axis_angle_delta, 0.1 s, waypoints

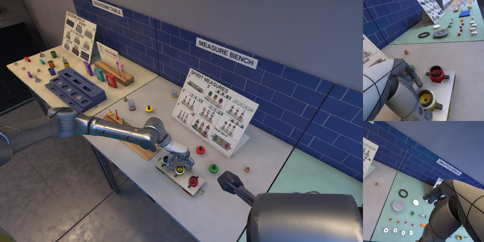R 600 -206 500, 0 0 -100, 100 0 0, 104, tips 9 -10 133, 25 112 135, 7 113 135, -11 113 131. L 642 229 51, -14 -29 -95, -87 49 -2, 33, tips 14 -17 124, 16 -85 126, 7 -47 79, -11 -43 70. Base. Camera 385 -214 892, 35 60 -72, 87 -50 1

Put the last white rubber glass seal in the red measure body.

right position: 0.0 0.0 0.0; rotation: 0.24 -0.97 0.00 0.1; thumb: 0.0 0.0 0.0
left position: 0.0 0.3 2.4; rotation: 0.98 -0.14 0.10 0.4; gripper: 3.3; thumb: 0.0 -0.1 0.0; index: 0.0 0.0 0.0; middle: 0.0 0.0 0.0; ring: 0.0 0.0 0.1
base: 0.0 0.0 0.0
